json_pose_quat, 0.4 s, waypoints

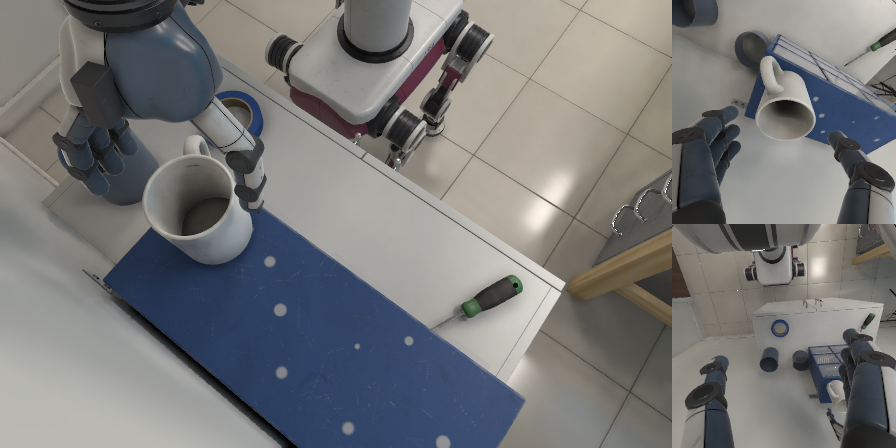R 386 55 584, 0 0 -100, 0 100 0, 126, tips 0 -75 145, 23 74 147, 0 74 147, -23 74 147. L 725 257 424, 28 11 -95, -36 93 0, 103, tips 0 61 145, 23 -59 147, 0 -59 147, -23 -60 147. Camera 774 461 776, -25 -21 -95, -60 80 -2
{"right": {"position": [0.386, 0.055, 0.584], "rotation": [0.000, 0.000, 1.000, 0.000], "gripper": 0.126, "thumb": [0.000, -0.075, 0.145], "index": [0.023, 0.074, 0.147], "middle": [0.000, 0.074, 0.147], "ring": [-0.023, 0.074, 0.147]}, "left": {"position": [0.725, 0.257, 0.424], "rotation": [0.148, -0.182, 0.972, 0.027], "gripper": 0.103, "thumb": [0.000, 0.061, 0.145], "index": [0.023, -0.059, 0.147], "middle": [0.000, -0.059, 0.147], "ring": [-0.023, -0.060, 0.147]}}

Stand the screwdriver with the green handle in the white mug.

{"right": {"position": [0.386, 0.056, 0.584]}, "left": {"position": [0.681, 0.310, 0.434], "rotation": [0.133, -0.165, 0.977, -0.036], "gripper": 0.072, "thumb": [0.000, 0.048, 0.145], "index": [0.023, -0.039, 0.147], "middle": [0.000, -0.040, 0.147], "ring": [-0.023, -0.040, 0.147]}}
